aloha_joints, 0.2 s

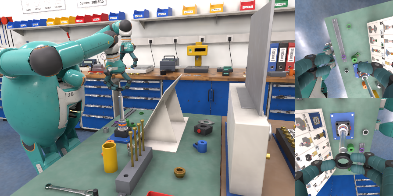R joints 92 42 -60 106 96 -87 -97, 400 5 242, 0 25 -97, -100 0 0, 26, tips 0 -24 130, 12 19 131, -12 19 130. L joints 127 93 -99 127 -62 87 40, 323 275 307, 0 0 -100, 96 -28 0, 48, tips 0 33 129, 12 -32 131, -12 -32 131. Torso joints 483. Base. Camera 843 -850 457, -33 91 -26, 94 33 -4
[2.222, 1.626, -1.729, 2.221, -1.086, 1.521, 0.691, 0.38, 0.000, 0.033, 0.129, 0.012, -0.032, 0.131, -0.012, -0.032, 0.131, 1.597, 0.740, -1.041, 1.852, 1.680, -1.520, -1.686, 0.20, 0.000, -0.024, 0.130, 0.012, 0.019, 0.131, -0.012, 0.019, 0.130, 0.483, 0.000, 0.000, 0.000]

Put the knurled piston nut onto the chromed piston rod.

[2.222, 1.626, -1.729, 2.221, -1.086, 1.521, 0.691, 0.39, 0.000, 0.033, 0.129, 0.012, -0.032, 0.131, -0.012, -0.032, 0.131, 1.586, 0.743, -1.045, 1.858, 1.670, -1.513, -1.687, 0.09, 0.000, -0.019, 0.127, 0.012, 0.016, 0.129, -0.012, 0.014, 0.128, 0.483, 0.000, 0.000, 0.000]
